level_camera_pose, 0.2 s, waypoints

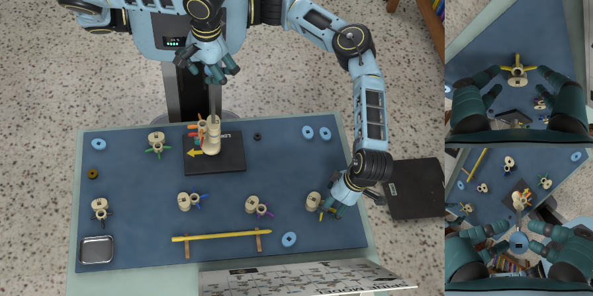R -27 856 721, 0 100 0, -77 0 64, 23, tips 19 -20 108, 19 19 107, -19 22 109, -19 -22 109. L 286 1145 559, -19 98 9, -46 0 -89, 57, tips 19 37 131, 19 -36 131, -19 -37 131, -19 37 131. Base. Camera 1219, 1 85 53, 100 -1 0
R493714430500600500423500564023t500500500i500500500m500500500r500500500 L571786390481598509454500411057t500500500i500500500m500500500r500500500 B500500500

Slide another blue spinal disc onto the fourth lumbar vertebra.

R493715430500600500423500564023t500501501m500498499r500502499
